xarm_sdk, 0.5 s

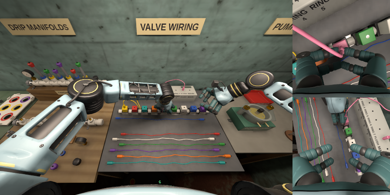R 439 -284 189, 15 57 -81, 97 -26 0, 35, tips 19 -26 110, 19 26 110, -19 25 110, -19 -26 110. L 495 -116 62, 25 -12 -96, -43 -90 1, 5, tips 19 11 106, 19 -11 107, -19 -4 106, -19 5 106. Base. Head 0 49. Camera 130 -2 593, 66 0 -75, 0 -100 0
right.set_servo_cartesian([438.9, -283.8, 189.5, 179.9, -36.0, 75.2])
right.set_gripper_position(270)
right.move_thumb(18.6, -25.8, 110.1)
right.move_index(18.6, 25.8, 110.1)
right.move_middle(-18.6, 25.4, 109.7)
right.move_ring(-18.6, -25.6, 109.9)
left.set_servo_cartesian([494.7, -116.4, 61.9, 179.6, -15.9, -25.1])
left.set_gripper_position(39)
left.move_thumb(18.5, 10.8, 106.3)
left.move_index(18.6, -10.5, 106.7)
left.move_middle(-18.6, -4.3, 105.9)
left.move_ring(-18.6, 4.6, 106.0)
base.move(0.0, 0.0, 0.0)
head.move(-0.1, 48.7)

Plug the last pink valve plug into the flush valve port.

right.set_servo_cartesian([439.4, -284.0, 189.4, 180.0, -36.0, 75.2])
right.set_gripper_position(268)
right.move_thumb(18.5, -26.3, 110.1)
right.move_index(18.6, 25.6, 110.0)
right.move_middle(-18.6, 25.9, 109.8)
right.move_ring(-18.6, -25.8, 109.8)
left.set_servo_cartesian([494.4, -116.1, 46.6, 179.8, -15.5, -25.1])
left.set_gripper_position(0)
left.move_thumb(18.5, -4.9, 93.1)
left.move_index(18.6, 12.4, 83.4)
left.move_middle(-18.6, 15.6, 83.8)
left.move_ring(-18.6, -15.4, 83.9)
base.move(0.0, -0.2, 0.0)
